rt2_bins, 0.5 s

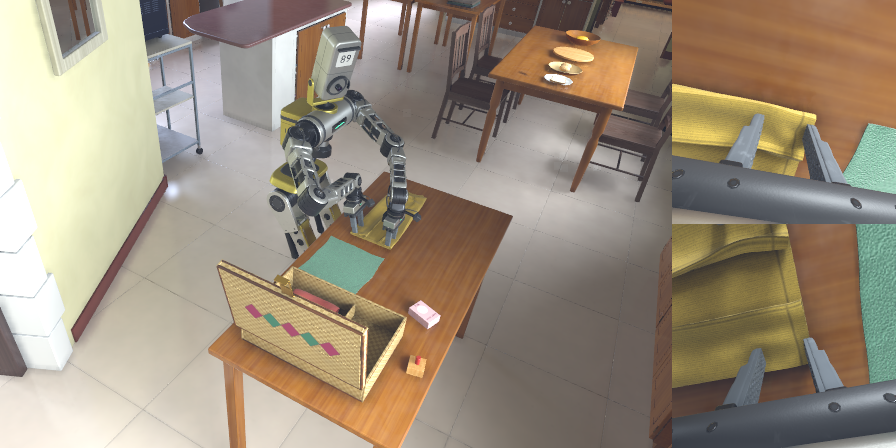R 311 -146 25, 24 0 -97, 0 -100 0, 44. L 458 -144 26, 0 0 -100, 0 -100 0, 44. Base. Camera 965 -1698 1287, -35 72 -60, 87 49 8

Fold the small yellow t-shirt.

0 128 128 120 128 128 128 153 127 127 121 128 128 128 152 128 128 128
